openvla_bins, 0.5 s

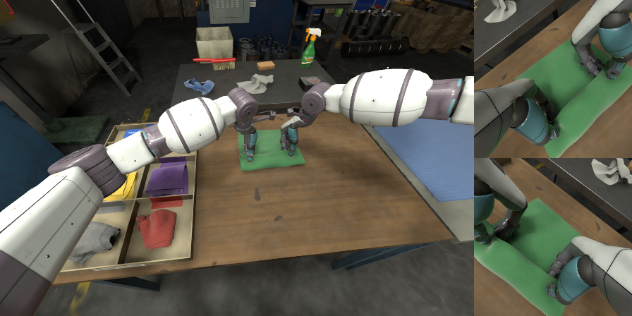R 226 -30 773, 5 92 38, -26 -36 90, 9, tips 22 44 153, 30 73 155, 6 73 154. L 56 -8 756, 4 92 38, -9 38 -92, 8, tips 21 -44 153, 29 -72 154, 6 -72 154. Base. Head -6 50. Camera 1411, 0 -64 -77

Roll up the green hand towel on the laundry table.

129 123 130 188 124 132 45 128 124 128 128 131 128 128 132 128 128 125 129 188 123 132 48 128 134 128 129 123 129 128 123 128 128 128 128 128 128
